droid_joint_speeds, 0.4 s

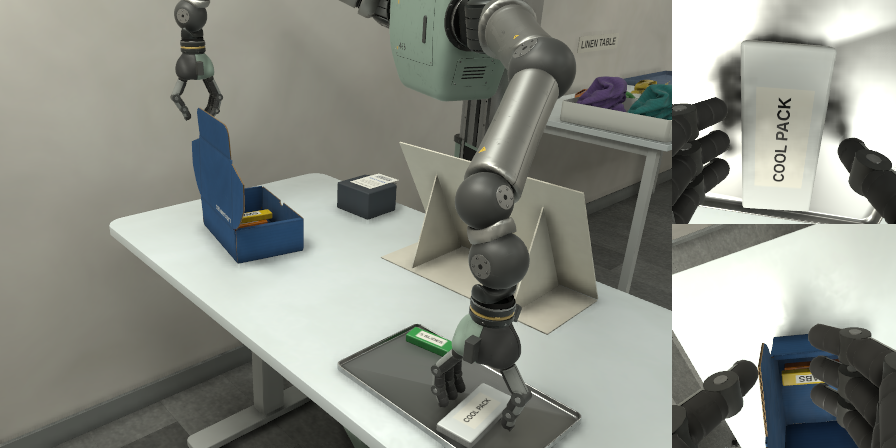R joints 115 24 -124 79 -71 27 -45, 623 -201 1016, 0 0 -100, -99 -13 0, 34, tips 0 -27 145, 23 25 146, 0 25 147, -23 25 147. L joints 79 73 -122 46 -54 26 10, 372 754 780, 0 -1 -100, -47 88 0, 73, tips 0 46 145, 23 -45 146, 0 -44 146, -23 -45 146. Torso joints 747. Base. Camera 822 1363 1361, -32 -87 -38, -94 34 2

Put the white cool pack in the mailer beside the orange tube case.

[0.00, 0.00, 0.00, 0.00, 0.00, 0.00, 0.00, 0.73, 0.000, 0.000, 0.000, 0.000, 0.000, 0.000, 0.000, 0.000, 0.000, 0.000, 0.000, 0.000, -0.01, 0.00, 0.00, 0.01, 0.01, 0.00, 0.01, 0.42, 0.000, 0.000, 0.000, 0.000, 0.000, 0.000, 0.000, 0.000, 0.000, 0.000, 0.000, 0.000, 0.000, 0.000, 0.000, 0.000]
